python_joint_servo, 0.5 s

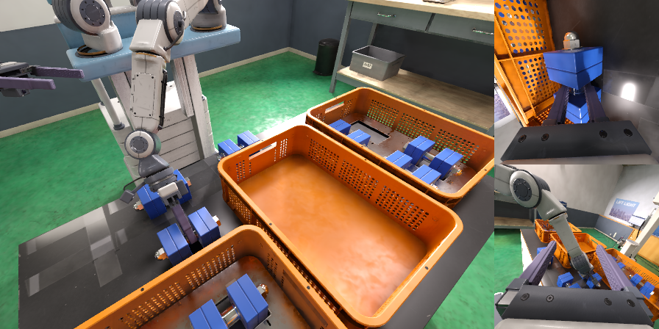R joints 72 40 132 56 90 -4, 529 -294 356, 62 78 -7, 78 -60 18, 80. L joints -46 86 53 107 -30 19, 818 -210 37, 66 0 -75, -75 0 -66, 27. Torso joints 730. Camera 1148 -256 551, -60 41 -69, 58 81 -3
right.servo_j([1.252, 0.707, 2.300, 0.984, 1.575, -0.067])
right.gripper.move(0.080)
left.servo_j([-0.808, 1.502, 0.928, 1.872, -0.524, 0.325])
left.gripper.move(0.027)
torso.move(0.730)

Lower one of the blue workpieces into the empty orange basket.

left.servo_j([-0.783, 1.274, 1.142, 1.889, -0.512, 0.284])
left.gripper.move(0.000)
